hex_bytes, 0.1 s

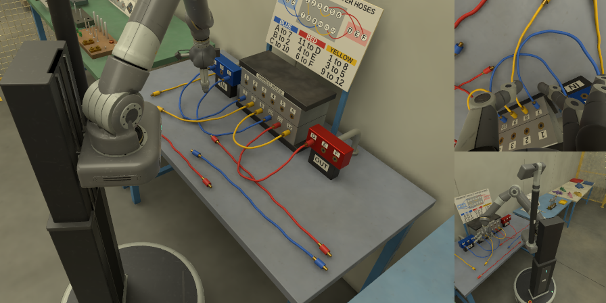R -44 850 1340, 8 99 8, -8 -7 99, 29, tips 0 -27 176, 30 123 159, 0 25 178, -30 122 159. Base. Camera 1026, 3 67 74, 100 -5 0

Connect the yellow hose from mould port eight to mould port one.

8DF8217F082B8278C4CF4800800800800800800800800800800800800800800800
